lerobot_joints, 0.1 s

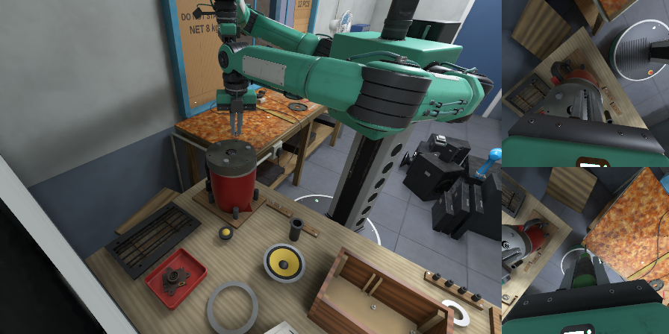R joints 115 57 -88 110 111 -107 -109, 498 -296 402, 0 0 -100, -26 -97 0, 29. L joints 101 9 -94 86 -79 88 145, 572 -61 260, 0 0 -100, -93 37 0, 8. Torso joints 602. Base. Camera 837 516 602, -39 -69 -61, -88 46 4
{"right_j1.pos": 114.7, "right_j2.pos": 57.3, "right_j3.pos": -87.8, "right_j4.pos": 110.0, "right_j5.pos": 110.8, "right_j6.pos": -106.8, "right_j7.pos": -109.2, "right_grip.pos": 26, "left_j1.pos": 100.9, "left_j2.pos": 9.4, "left_j3.pos": -93.9, "left_j4.pos": 86.2, "left_j5.pos": -79.3, "left_j6.pos": 88.4, "left_j7.pos": 144.7, "left_grip.pos": 7, "t1.pos": 601.6, "forward.pos": 0.0, "left.pos": 0.0, "turn_left.pos": 0.0}

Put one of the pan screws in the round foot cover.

{"right_j1.pos": 114.7, "right_j2.pos": 57.3, "right_j3.pos": -87.8, "right_j4.pos": 110.0, "right_j5.pos": 110.8, "right_j6.pos": -106.8, "right_j7.pos": -109.1, "right_grip.pos": 0, "left_j1.pos": 100.6, "left_j2.pos": 9.4, "left_j3.pos": -94.2, "left_j4.pos": 86.4, "left_j5.pos": -79.6, "left_j6.pos": 88.1, "left_j7.pos": 144.8, "left_grip.pos": 0, "t1.pos": 601.7, "forward.pos": 0.1, "left.pos": 0.0, "turn_left.pos": 0.0}
